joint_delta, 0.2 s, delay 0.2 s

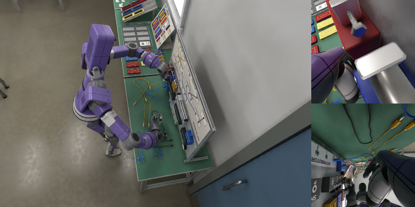R joints 70 54 -108 75 17 56 -107, 455 -150 147, 52 76 39, -32 60 -73, 6, tips 18 32 106, 18 62 107, 6 44 74, -10 41 66. L joints 83 30 -82 77 58 -86 142, 569 152 152, 23 -42 -88, -4 -91 42, 0, tips 14 -36 106, 19 -56 108, 6 -45 63, -10 -43 56. Torso joints 525. Base. Camera 153 -886 1576, 17 50 -85, 98 -19 8

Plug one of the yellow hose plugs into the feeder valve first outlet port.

R499499500497500502501501t500499500i501501500m500500501r500500500 L499500501505497501502500t507477484i505522483m500500500r500500500 B500500500
